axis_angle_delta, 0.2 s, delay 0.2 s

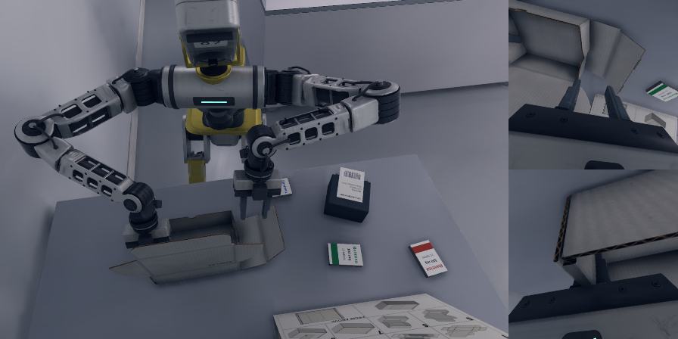R 493 -159 26, 45 8 -89, -16 99 0, 9. L 419 113 164, 38 -7 -92, -11 99 -12, 45. Base. Camera 787 101 887, -57 2 -82, 1 100 1

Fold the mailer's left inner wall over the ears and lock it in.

right position: 0.1 -0.1 -0.1; rotation: 0.26 -0.96 0.00 0.5; gripper: 0.8
left position: 0.1 9.2 -0.2; rotation: -0.25 0.97 -0.07 8.5; gripper: 5.3
